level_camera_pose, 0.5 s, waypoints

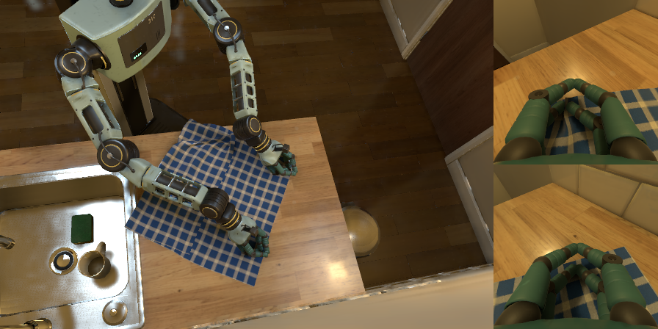R 172 1110 193, 68 57 -47, -57 0 -82, 0, tips 19 -2 131, 19 7 133, -19 5 132, -19 -4 132. L 268 1112 452, 70 60 -38, -46 -1 -89, 0, tips 19 3 132, 19 -7 132, -19 -22 129, -19 -7 126. Camera 2048, 10 92 39, 99 -11 0
R543777298568557453443500418000t500500500i500500500m500500500r500500500 L567778363570560462454499411000t500500500i500500500m500500500r500500500

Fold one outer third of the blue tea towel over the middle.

R543776298568557453443500418000t500528479i500457462m500459463r500543461 L566777361570560462454499411000t500469476i500544462m500537480r500472473
